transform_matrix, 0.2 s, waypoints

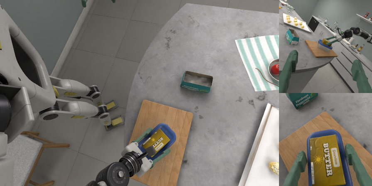R 361 -525 114, 61 15 -78, 24 -97 0, 90. L 433 107 278, 0 -99 -12, -92 -4 38, 124. Camera 382 -550 786, 2 34 -94, 88 -45 -15
right matrix: 0.753 0.240 0.612 0.361 0.188 -0.971 0.148 -0.525 0.630 0.003 -0.777 0.114; gripper: 0.090
left matrix: 0.380 -0.925 -0.004 0.433 -0.117 -0.044 -0.992 0.107 0.918 0.377 -0.125 0.278; gripper: 0.124

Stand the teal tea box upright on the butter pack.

right matrix: 0.756 0.228 0.614 0.375 0.179 -0.974 0.141 -0.521 0.629 0.003 -0.777 0.154
left matrix: 0.378 -0.926 -0.001 0.433 -0.118 -0.047 -0.992 0.107 0.918 0.375 -0.127 0.279
